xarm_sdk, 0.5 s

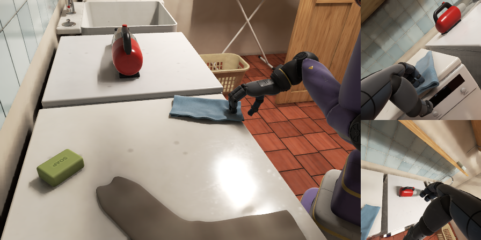R 485 36 479, 0 0 -100, 100 0 0, 83, tips 17 -11 104, 26 92 107, 7 92 107. L 404 93 10, 23 19 -95, -70 -65 -30, 44, tips 17 -11 105, 26 -70 106, 7 -70 106. Camera 192 811 452, 42 -72 -56, -85 -52 4
right.set_servo_cartesian([485.2, 36.0, 478.9, -179.9, 0.1, 90.0])
right.set_gripper_position(850)
right.move_thumb(16.7, -10.8, 104.2)
right.move_index(26.3, 91.7, 106.6)
right.move_middle(7.2, 91.7, 106.6)
left.set_servo_cartesian([404.2, 92.8, 9.7, -162.7, -0.6, -47.2])
left.set_gripper_position(448)
left.move_thumb(16.7, -11.1, 105.4)
left.move_index(26.3, -70.3, 106.4)
left.move_middle(7.2, -70.3, 106.4)

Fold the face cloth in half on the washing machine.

right.set_servo_cartesian([485.6, 35.9, 478.8, -179.9, 0.1, 90.0])
left.set_servo_cartesian([406.7, 87.9, 1.3, -150.8, -0.7, -44.3])
left.set_gripper_position(427)
left.move_thumb(16.7, -11.2, 105.4)
left.move_index(26.3, -68.7, 106.4)
left.move_middle(7.2, -68.7, 106.4)
